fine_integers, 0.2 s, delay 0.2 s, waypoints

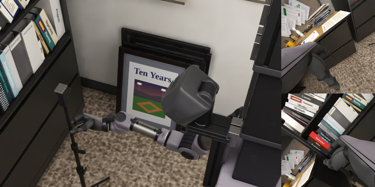R 728 -218 816, 55 83 -4, 83 -55 0, 8, tips 15 35 124, 21 58 125, 5 59 126, -12 59 122, -29 53 110. L 592 425 793, 0 0 -100, -100 0 0, 96, tips 15 12 123, 26 -105 124, 5 -106 125, -16 -106 122, -40 -102 103. Camera 80 612 2168, 24 -62 -75, -94 -35 -1
72823,-21810,81631,-16626,-8945,-16008,816,1465,3511,12378,2140,5794,12535,500,5859,12558,-1183,5909,12185,-2921,5255,10974,59172,42478,79286,22208,-22209,-6,9600,1501,1195,12310,2592,-10540,12445,500,-10617,12531,-1612,-10633,12168,-3972,-10201,10319

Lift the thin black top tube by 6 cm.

72994,-21796,86003,-16534,-8989,-15965,0,1992,6775,10785,1941,3809,11642,500,4679,12035,-1085,5230,11914,-2940,5245,10975,59294,42502,79398,22212,-22209,6,9600,1500,1194,12310,2591,-10540,12445,500,-10616,12531,-1612,-10633,12168,-3972,-10201,10319
